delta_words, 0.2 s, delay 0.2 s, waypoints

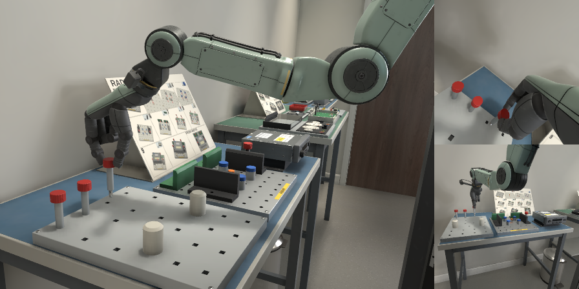R -214 218 707, 0 100 0, -93 0 37, 9, tips 20 37 148, 21 76 150, 8 53 79, -13 50 71. Base. Camera 1157, 1 24 97, 100 -5 0

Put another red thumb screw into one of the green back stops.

R right 40 up 20 away 60 ccw 19 close 9t502519495i503482494m500500498r500501497 B500500500
